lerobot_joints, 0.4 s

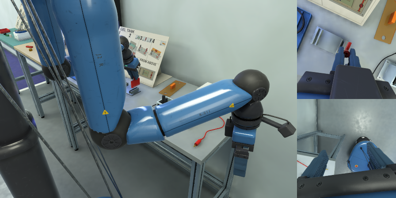R joints 26 -6 115 0 -103 -147, 385 -363 161, 10 -5 -99, -85 -52 -6, 94. L joints 16 -8 105 -5 -72 11, 461 346 111, 38 19 -91, 46 -89 0, 15. Torso joints 830. Base. Camera -57 -587 619, 46 72 -52, 83 -55 -3
{"right_j1.pos": 25.8, "right_j2.pos": -5.5, "right_j3.pos": 115.4, "right_j4.pos": 0.0, "right_j5.pos": -103.2, "right_j6.pos": -147.3, "right_grip.pos": 100, "left_j1.pos": 16.3, "left_j2.pos": -7.6, "left_j3.pos": 104.8, "left_j4.pos": -4.7, "left_j5.pos": -72.5, "left_j6.pos": 11.4, "left_grip.pos": 16, "t1.pos": 830.3, "forward.pos": 0.0, "left.pos": 0.0, "turn_left.pos": 0.0}

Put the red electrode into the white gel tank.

{"right_j1.pos": 25.8, "right_j2.pos": -5.5, "right_j3.pos": 115.4, "right_j4.pos": 0.0, "right_j5.pos": -103.2, "right_j6.pos": -147.3, "right_grip.pos": 100, "left_j1.pos": 0.1, "left_j2.pos": -6.6, "left_j3.pos": 110.8, "left_j4.pos": -11.1, "left_j5.pos": -81.6, "left_j6.pos": 26.6, "left_grip.pos": 10, "t1.pos": 830.3, "forward.pos": 0.0, "left.pos": 0.1, "turn_left.pos": 0.0}
